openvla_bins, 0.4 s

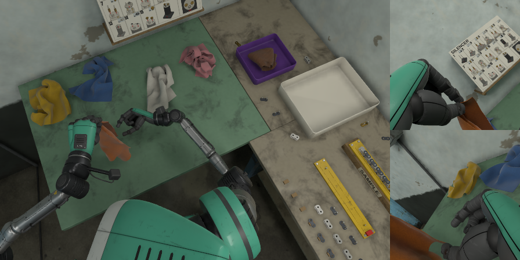R -282 -5 1180, -76 65 3, -61 -73 31, 16, tips 15 25 125, 15 68 126, 6 44 74, -10 40 66, -22 39 60. L -292 -22 918, 1 -33 94, -1 94 33, 0, tips 15 -41 125, 18 -54 126, 6 -45 63, -10 -43 56, -22 -42 51. Base. Camera 2042, 0 -39 -92

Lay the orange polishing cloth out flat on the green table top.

117 137 128 128 127 127 42 128 128 128 128 128 128 128 128 128 128 128 128 128 128 128 128 128 128 128 128 128 0 128 128 128 128 128 128 128 128 128 128 128 128 128 128 128 128 128 128
